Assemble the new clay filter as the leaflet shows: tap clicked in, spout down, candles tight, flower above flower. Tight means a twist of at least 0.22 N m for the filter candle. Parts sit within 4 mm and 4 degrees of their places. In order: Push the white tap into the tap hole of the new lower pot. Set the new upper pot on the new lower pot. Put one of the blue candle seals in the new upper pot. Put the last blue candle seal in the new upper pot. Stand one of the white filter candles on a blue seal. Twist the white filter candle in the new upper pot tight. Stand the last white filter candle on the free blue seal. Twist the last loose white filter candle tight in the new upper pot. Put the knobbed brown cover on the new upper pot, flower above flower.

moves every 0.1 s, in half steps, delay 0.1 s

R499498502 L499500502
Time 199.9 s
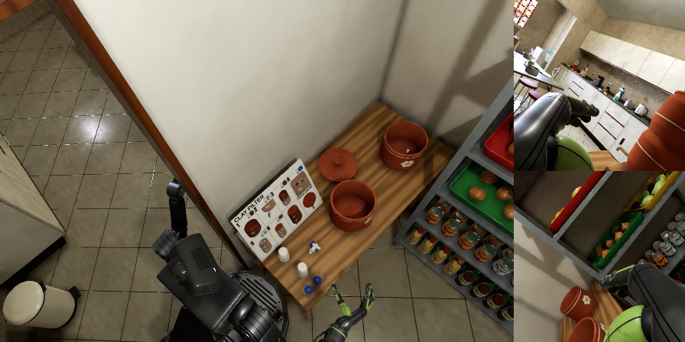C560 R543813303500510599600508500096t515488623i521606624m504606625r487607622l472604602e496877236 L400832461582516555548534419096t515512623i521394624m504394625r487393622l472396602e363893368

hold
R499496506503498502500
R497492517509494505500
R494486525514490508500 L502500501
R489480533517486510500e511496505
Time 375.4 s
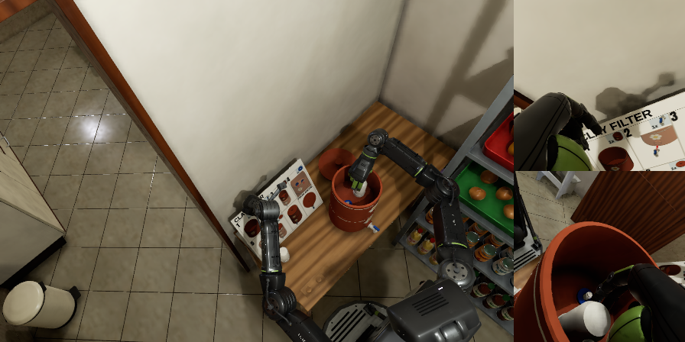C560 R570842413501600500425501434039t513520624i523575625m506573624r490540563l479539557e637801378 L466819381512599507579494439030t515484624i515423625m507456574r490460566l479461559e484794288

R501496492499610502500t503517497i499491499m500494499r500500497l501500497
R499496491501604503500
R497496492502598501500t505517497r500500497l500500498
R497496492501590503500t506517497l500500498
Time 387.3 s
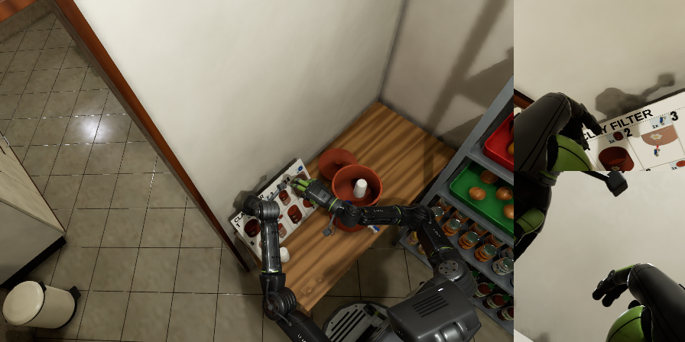C560 R505814396436558551456418537055t515512625i524582626m506582625r490540566l479539560e618834368 L466819380512599507579495439030t515484624i515423625m507456574r490460566l479461559e484794288

hold
hold
hold
R497498497
R497498497
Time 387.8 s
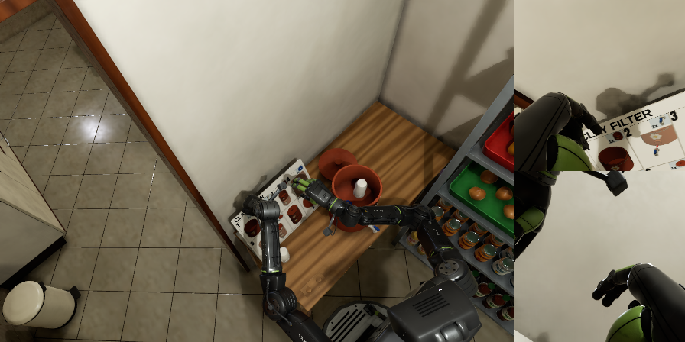C560 R505814396436558552456418537055t515512625i524582626m506582625r490540566l479539560e618834368 L466819380512599507579495439030t515484624i515423625m507456574r490460566l479461559e484794288

hold
hold
B501500498
B503498489
B506494475
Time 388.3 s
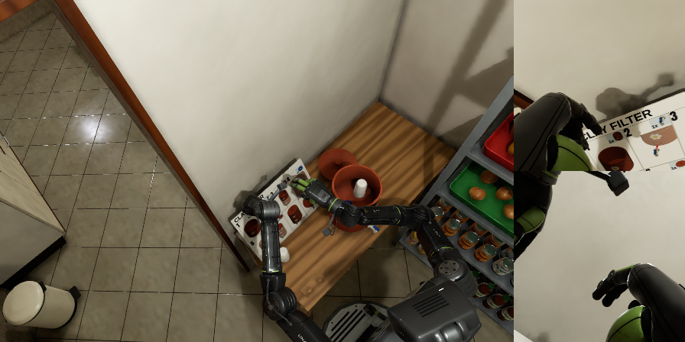C560 R505814396437557552456418537055t515512625i524582626m506582625r490540566l479539560e619834368 L467819381512599507579495439030t515484624i515423625m507456574r490460566l479461559e485794290

B509491461
B513489449
B515486439
B517484432
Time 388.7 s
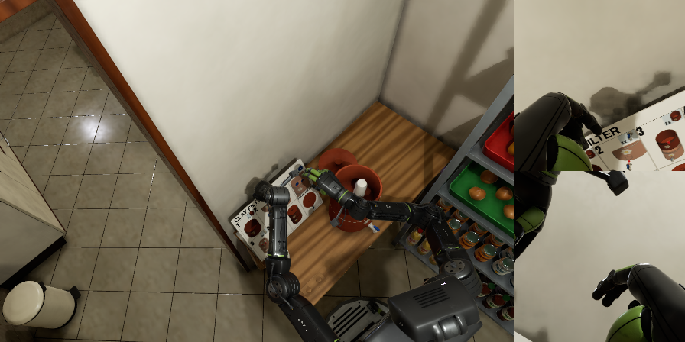C560 R524814411444558560461418542055t515512625i524582626m506582625r490540566l479539560e635834368 L484819401513599506570495429030t515484624i515423625m507456574r490460566l479461559e491794312

B517484429
B517484428
B516484432
B515486438
